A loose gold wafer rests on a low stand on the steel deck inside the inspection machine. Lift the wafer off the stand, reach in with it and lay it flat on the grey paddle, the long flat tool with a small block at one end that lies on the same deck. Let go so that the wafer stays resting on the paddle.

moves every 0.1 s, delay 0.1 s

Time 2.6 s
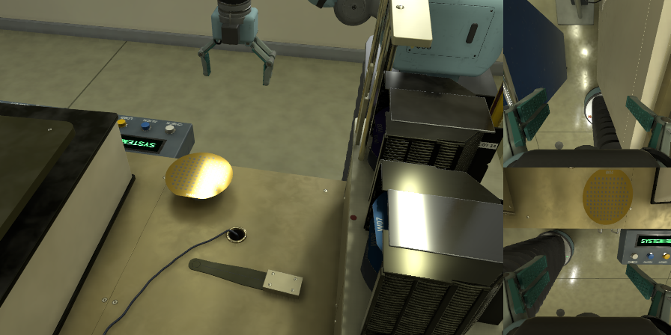C543 R489630457500600500402500521120e492578517 L634680359500600500402500520120e646635416

hold
R500501500500501500500
R499505500500504501500
R497513500500509502500
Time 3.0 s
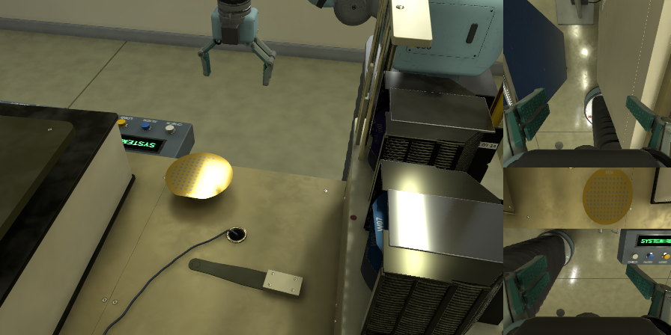C543 R489630457500600500402500521120e492578517 L634680359500600500402500520120e646635416

R494521500500515504500
R493528498499520506500
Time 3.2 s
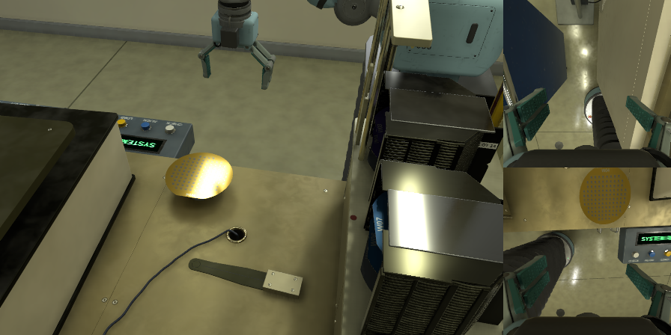C543 R489632457499600500403499525120e490581517 L634680359500600500402500520120e646635416

R494533495497525507500
R497537491494530507500
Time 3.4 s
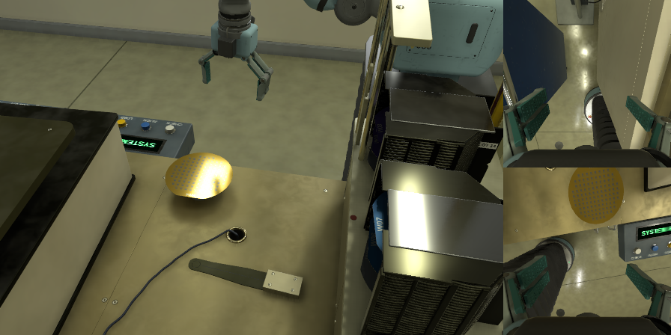C543 R487639457495600500409495541120e488587517 L634680359500600500402500520120e646635416

R500536486490533507500
R504535481486535506500
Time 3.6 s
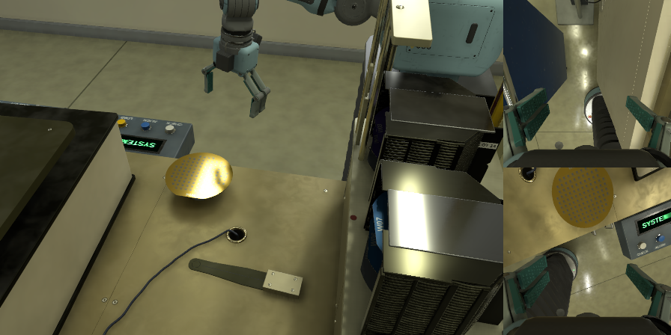C543 R486647455490599498421493561120e485596516 L634680359500600500402500520120e646635416

R508531477482536504500e498546493
R512526474478537502500e501552492
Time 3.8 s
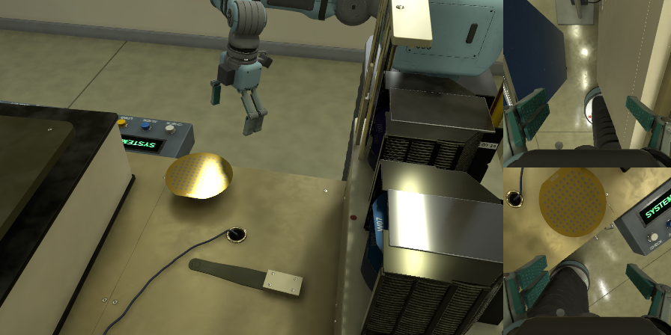C543 R486655451483598492441496580120e484606514 L634680359500600500402500520120e646635416

R515520472475536499500e506551491
R517513473475534496500e508545492
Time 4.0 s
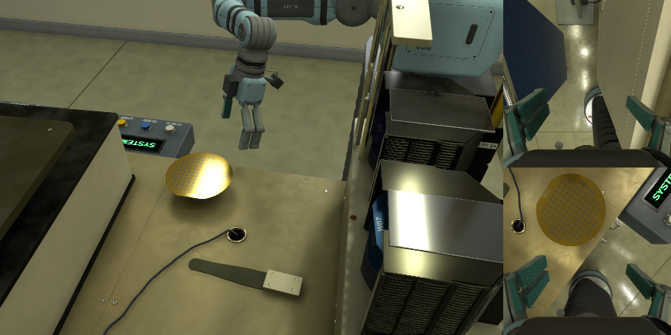C543 R488661446478596482465509593120e484618512 L634680359500600500402500520120e646635416

R517508475476530494500
R516503479478526493500
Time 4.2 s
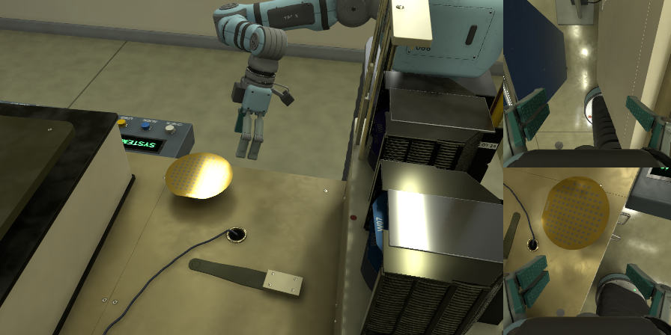C543 R492665440474592472491527596120e485628510 L634680359500600500402500520120e646635416

R513502484482520493500
R509500490488513495500
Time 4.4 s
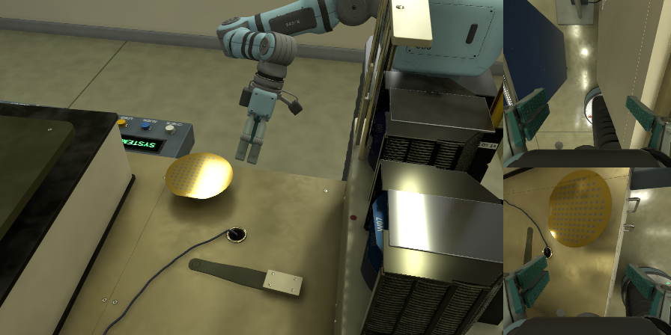C543 R495665436472588462512542590120e488635509 L634680359500600500402500520120e646635416

R505500495493507497500
hold
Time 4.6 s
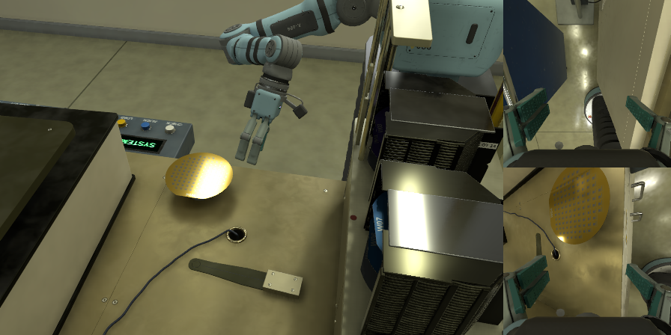C543 R497666433471585457523550583120e489639508 L634680359500600500402500520120e646635416

hold
R498500495496501502490
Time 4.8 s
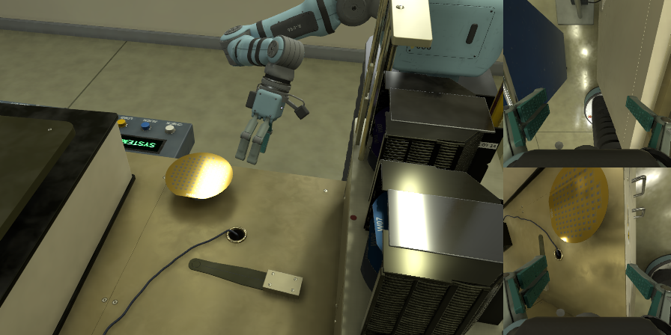C543 R497666433471584455526552581120e489639508 L634680359500600500402500520120e646635416

R497501489491504505471
R495501484486507507500
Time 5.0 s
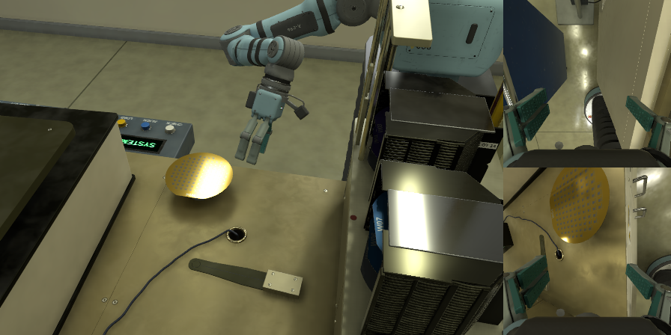C543 R497666432469583454526554580118e489640509 L634680359500600500402500520120e646635416

R494501482482508508468
R494501485480509509500
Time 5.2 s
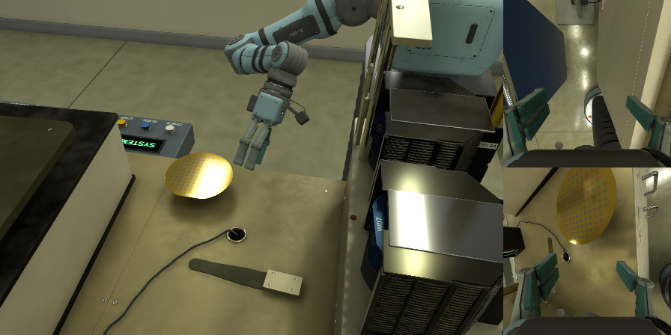C543 R496666428463577448527563573091e493646508 L634680359500600500402500520120e646635416

R496501489480509509471
R499502494480510509500
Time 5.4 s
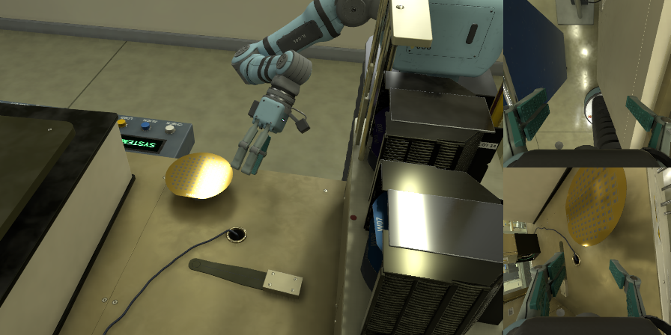C543 R495666425458569442527571565076e498654509 L634680358500600500402500520120e646635416

R502504500482510508471
R504505507483511508500
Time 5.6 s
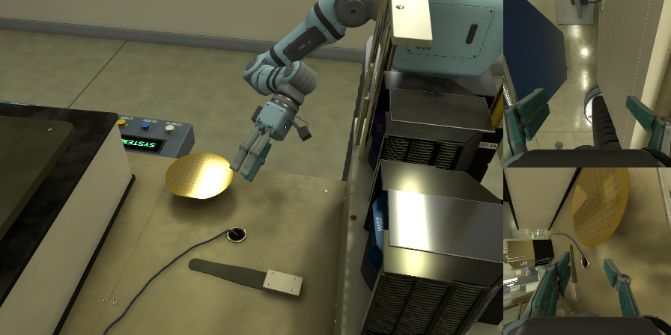C543 R494667423448554435526583548054e506663511 L634680359500600500402500520120e646635416

R504505513484512509500
R504504519485513510500
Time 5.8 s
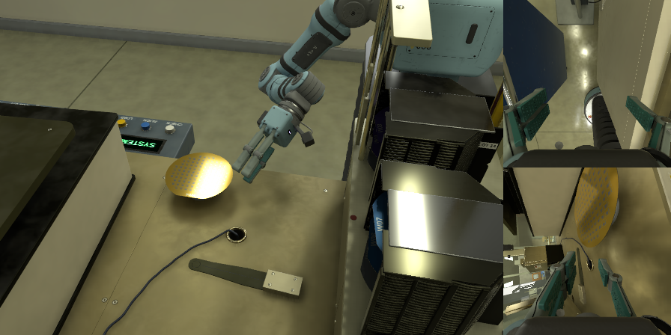C543 R495668424440543433525590535036e517671514 L634680359500600500402500520120e646635416

R503503523486514510500
R501503524488515511500
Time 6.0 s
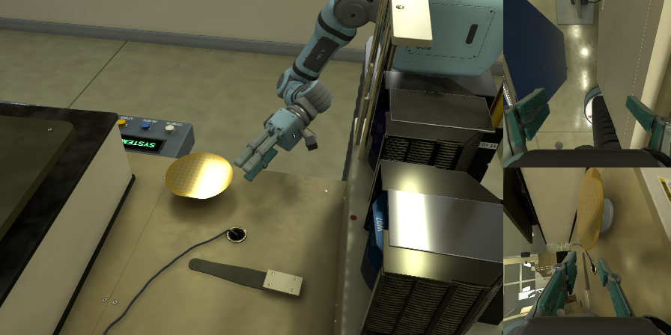C543 R495669427434535434523594526036e530677519 L634680359500600500402500520120e646635416

R498504523491515511500
R496505518493513511500
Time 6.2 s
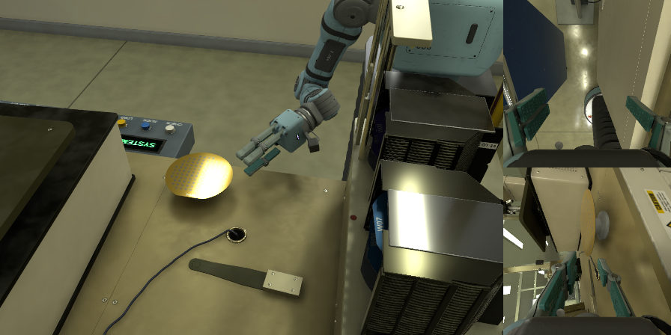C543 R496669433423520440517598512036e542680523 L634680359500600500402500520120e646635416

R494506513495512509500 L500500500
R493506508497509507500
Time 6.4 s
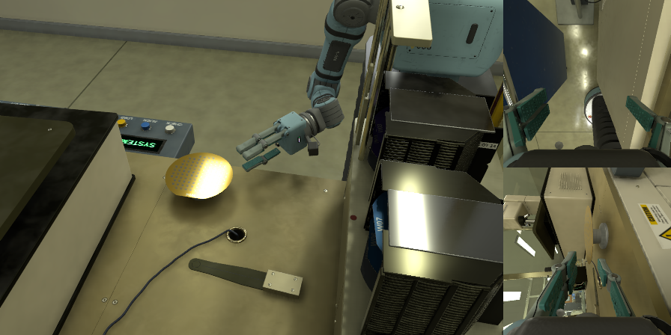C543 R495670437416511447510599505036e549681525 L634680359500600500402500520120e646635416

R494504505498506506500
R497502503499504503500
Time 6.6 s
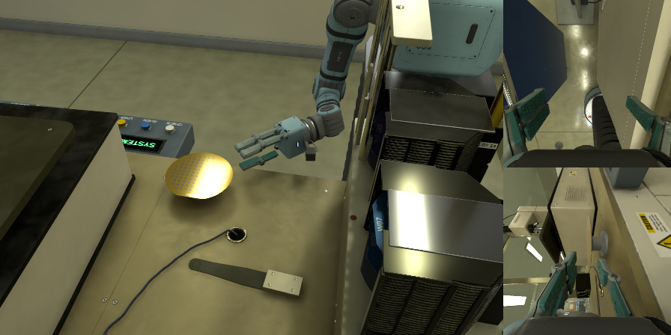C543 R493672439412505453505600502036e552681524 L634680359500600500402500520120e646635416

hold
hold
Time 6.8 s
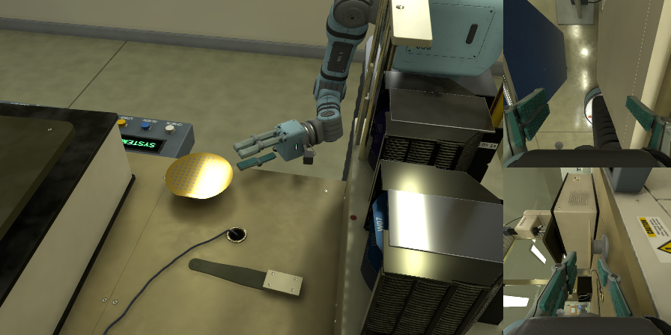C543 R492672440411502455502600501036e553681524 L634680359500600500402500520120e646635416

hold
R492501496
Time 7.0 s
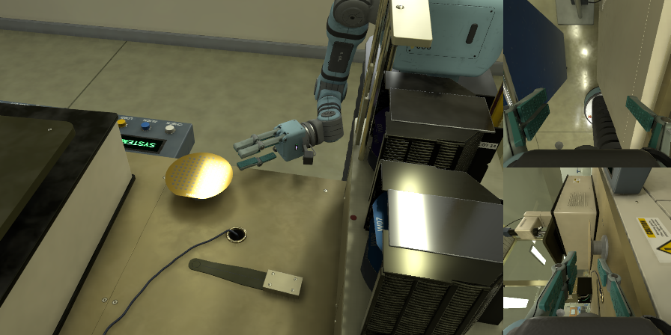C543 R492672440410503456502600501036e553681524 L634680359500600500402500520120e646635416

R485501492499500500495
R482502490
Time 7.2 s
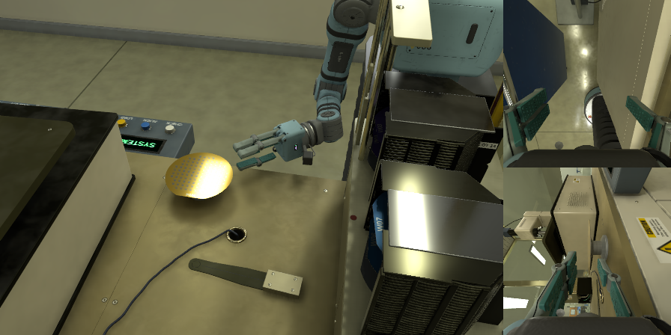C543 R492672440410503456502600501036e551681523 L634680359500600500402500520120e646635416

R483502490500500500490
R488501493
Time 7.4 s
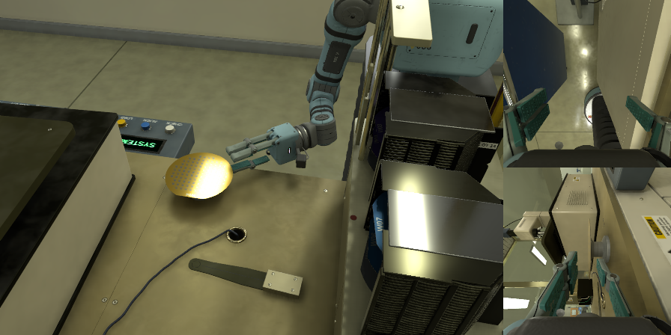C543 R487673437410502456502600500031e546681521 L634680359500600500402500520120e647635416

R493499496
R497499498
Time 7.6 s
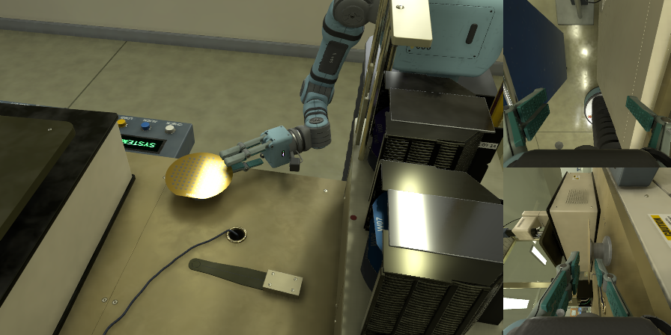C543 R485673435410502456502600500026e543681520 L634680359500600500402500520120e646635416

hold
hold
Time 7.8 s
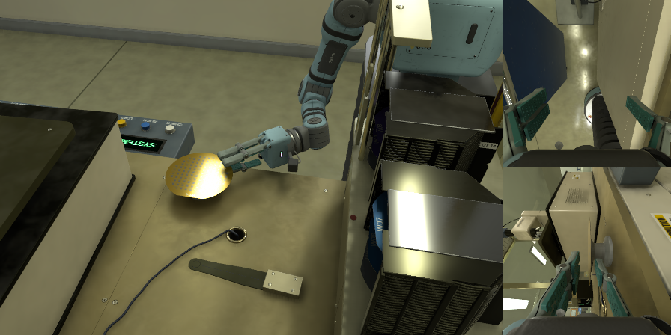C543 R483673435410502456502600500026e541681519 L634680359500600500402500520120e646635416

R500500501500500500474
hold
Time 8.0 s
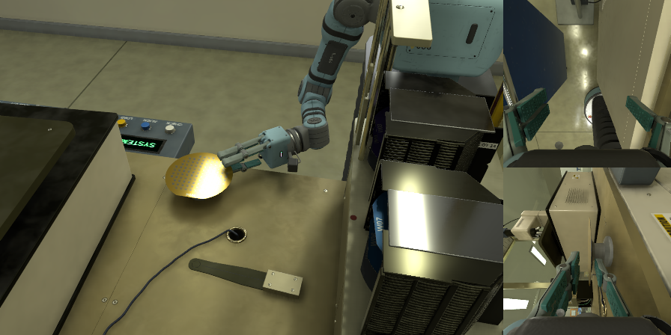C543 R483673434410502456502600501026e541681519 L634680359500600500402500520120e646635416

R500500500
hold
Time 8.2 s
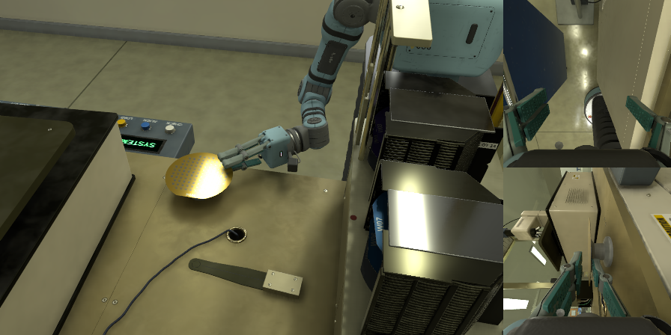C543 R483673435410502456502600501017e541681519 L634680359500600500402500520120e646635416

hold
hold
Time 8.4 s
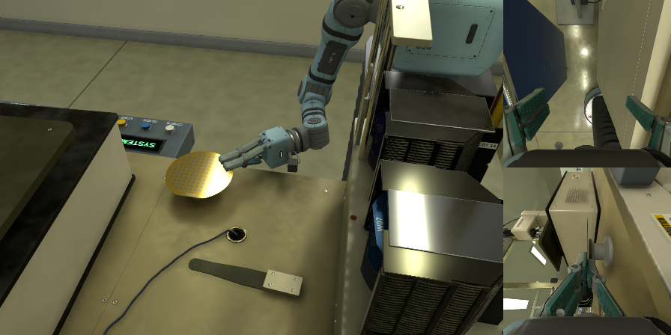C543 R483673435410502456502600501000e541681519 L634680359500600500402500520120e646635416

hold
hold
R502493499500499500500
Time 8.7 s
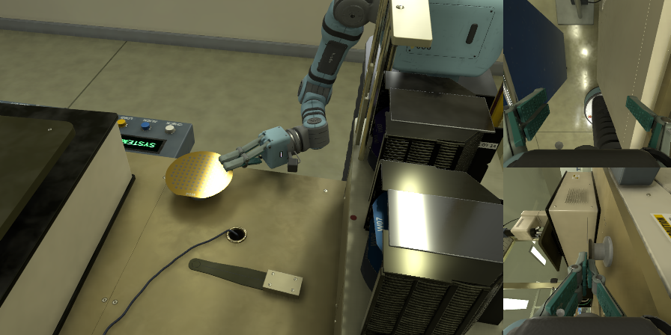C543 R483673435410502456502600501000e541681519 L634680359500600500402500520120e646635416

R504486496500497499500
R507483487501494498500
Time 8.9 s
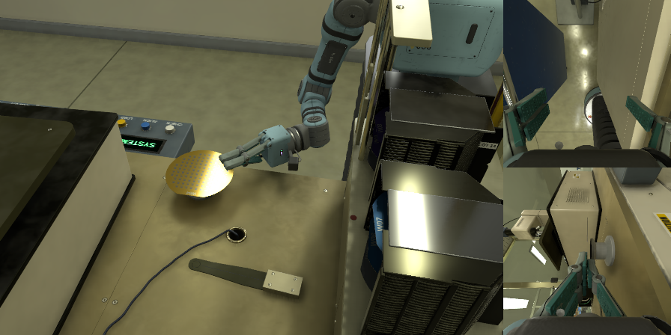C543 R484671434411503455502600501000e541681519 L634680359500600500402500520120e646635416

R510483476502492497500
R512488463502491496500
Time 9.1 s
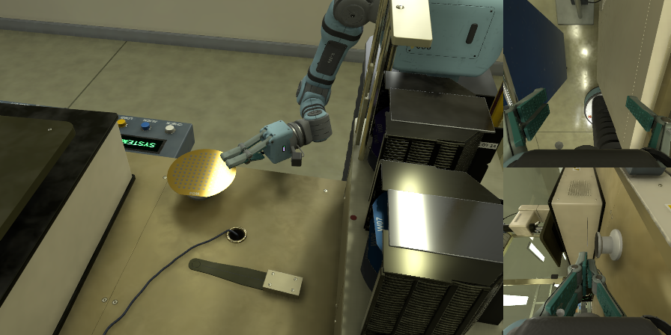C543 R486667431413505451504600502000e540681518 L634680359500600500402500520120e646635416

R513494453503489495500
R512499448503487495500
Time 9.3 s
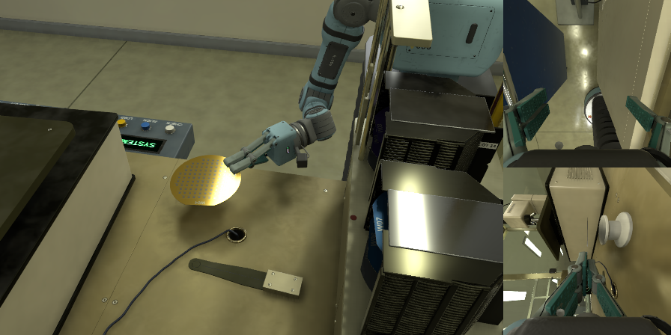C543 R488665422416508446507600504000e541682511 L634680359500600500402500520120e646635416

R510502448504486495500
R510504448504485495500
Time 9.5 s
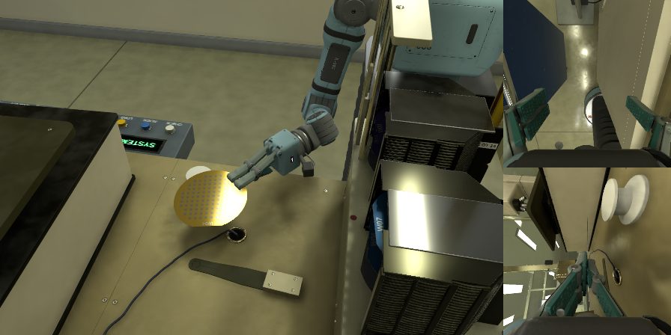C543 R490665410422513439510599508000e543682502 L634680358500600500402500520120e646635416

R510505449504485494500
R509508457504488495500
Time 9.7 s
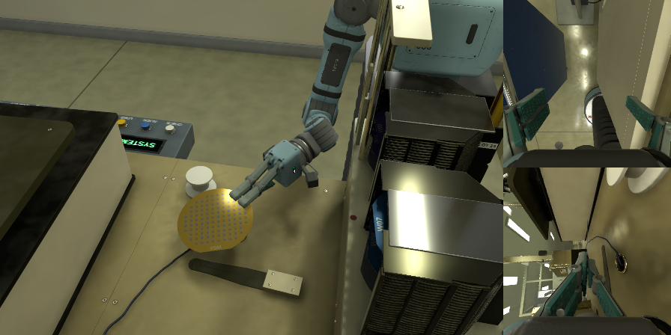C543 R492666399428517432513598512000e542681494 L634680359500600500402500520120e646635416

R507510465503491496500
R504511476503495497500
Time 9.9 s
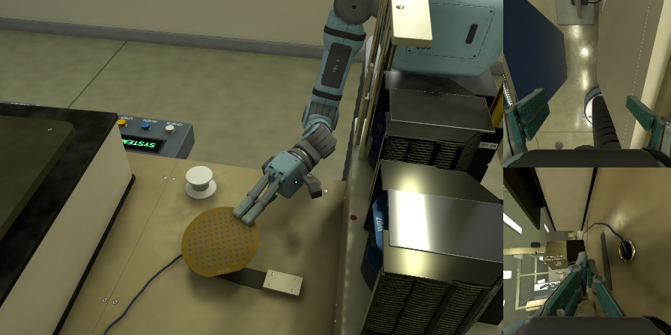C543 R494668392433521429515598515000e542680487 L634680359500600500402500520120e646635416

R501511485503498497500
R500507493
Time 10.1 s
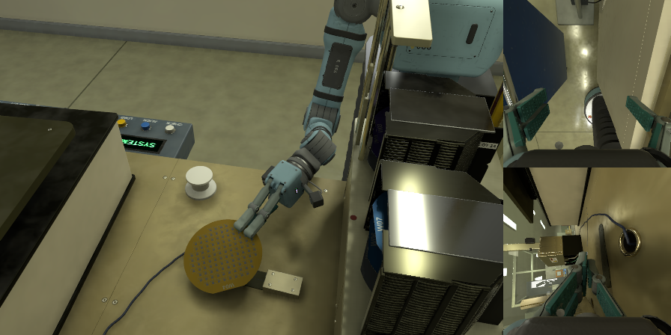C543 R494670386436524427516597518000e542679483 L634680358500600500402500520120e646635416

hold
hold
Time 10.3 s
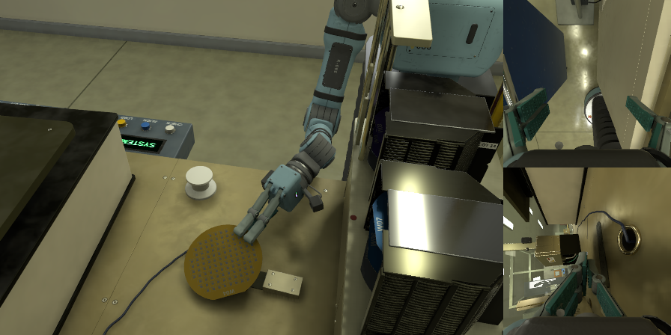C543 R494672384437526427517597519000e542678481 L634680359500600500402500520120e646635416

hold
R499503501501501500500
R498506502
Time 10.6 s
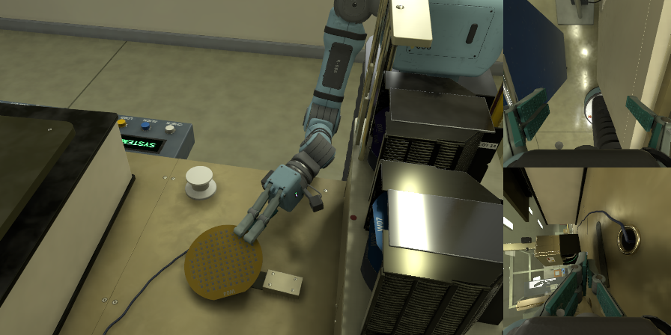C543 R494672384437526427517597519000e542678482 L634680359500600500402500520120e646635416

R498508502
R498507502
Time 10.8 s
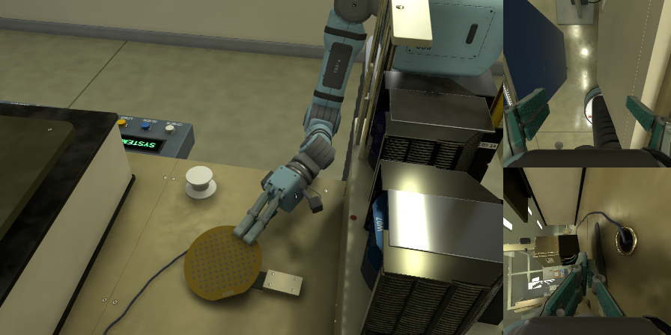C543 R494673385437526427518596520000e542678482 L634680359500600500402500520120e646635416

R499505501
R500502500500500500514
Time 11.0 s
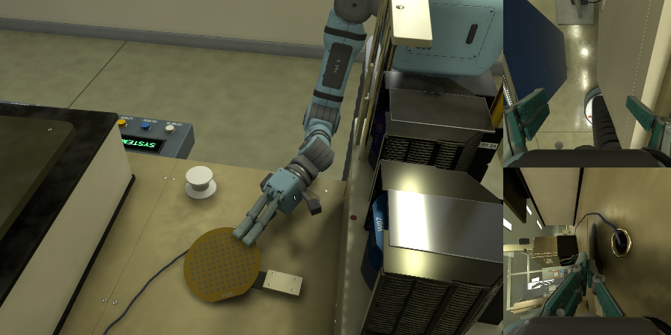C543 R494675385436526427518596520000e541678482 L634680359500600500402500520120e646635416

R500501500500500500510
hold
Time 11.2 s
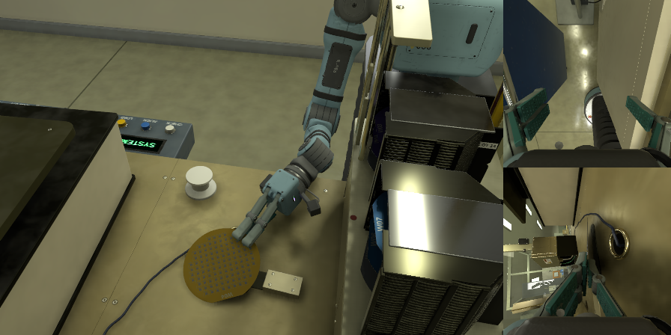C543 R493675385436526427518596520002e542678483 L634680359500600500402500520120e646635416

hold
hold
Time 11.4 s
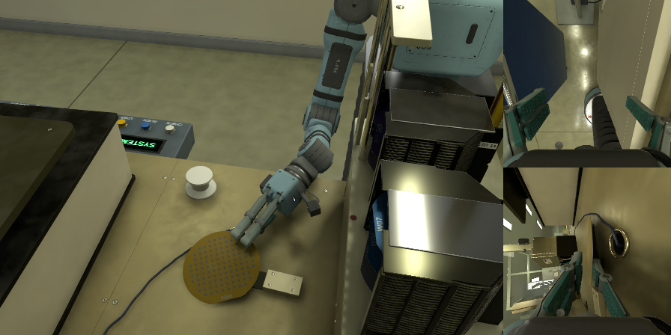C543 R493675385436526427518596520016e541678483 L634680359500600500402500520120e646635416

R501501501502500499500
R502502502503500497500
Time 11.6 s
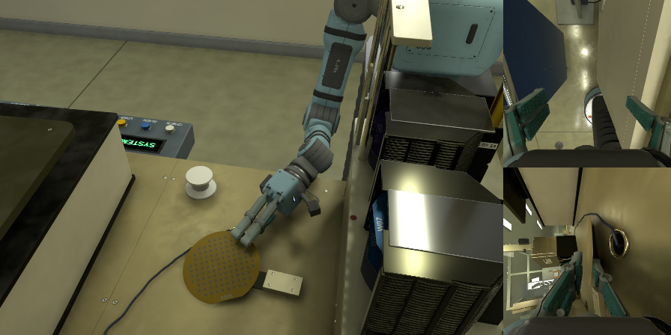C543 R493676385437527428518596520016e541678483 L634680359500600500402500520120e646635416

R502503502504500496500
R502504503505500496500
